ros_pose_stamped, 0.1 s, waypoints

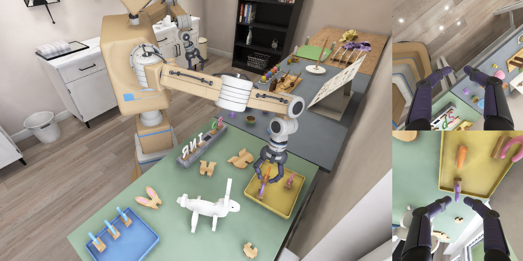R 373 -568 875, -15 -15 -98, 73 -68 0, 24, tips 0 -20 146, 0 20 147. L 369 260 958, 35 -1 -94, 94 1 35, 23, tips 0 20 146, 0 -20 147. Base. Camera -12 -940 1547, 21 72 -66, 95 -30 -2
right_pose: {position: {x: 0.3730, y: -0.5678, z: 0.8753}, orientation: {x: 0.911, y: 0.397, z: -0.099, w: 0.041}}
right_gripper: {position: 0.0235}
right_thumb: {thumb_x: 0.0000, thumb_y: -0.0203, thumb_z: 0.1460}
right_index: {index_x: 0.0000, index_y: 0.0198, index_z: 0.1469}
left_pose: {position: {x: 0.3692, y: 0.2600, z: 0.9584}, orientation: {x: 0.695, y: 0.697, z: 0.119, w: 0.130}}
left_gripper: {position: 0.0233}
left_thumb: {thumb_x: 0.0000, thumb_y: 0.0203, thumb_z: 0.1463}
left_index: {index_x: 0.0000, index_y: -0.0195, index_z: 0.1469}
base: {forward: 0.0000, left: 0.0000, turn_left: 0.000}

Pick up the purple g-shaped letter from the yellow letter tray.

right_pose: {position: {x: 0.3679, y: -0.5666, z: 0.8655}, orientation: {x: 0.911, y: 0.399, z: -0.095, w: 0.039}}
right_gripper: {position: 0.0240}
right_thumb: {thumb_x: 0.0000, thumb_y: -0.0205, thumb_z: 0.1459}
right_index: {index_x: 0.0000, index_y: 0.0208, index_z: 0.1470}
left_pose: {position: {x: 0.3693, y: 0.2601, z: 0.9585}, orientation: {x: 0.696, y: 0.696, z: 0.114, w: 0.132}}
left_thumb: {thumb_x: 0.0000, thumb_y: 0.0207, thumb_z: 0.1463}
left_index: {index_x: 0.0000, index_y: -0.0208, index_z: 0.1469}
base: {forward: 0.0001, left: 0.0000, turn_left: 0.001}
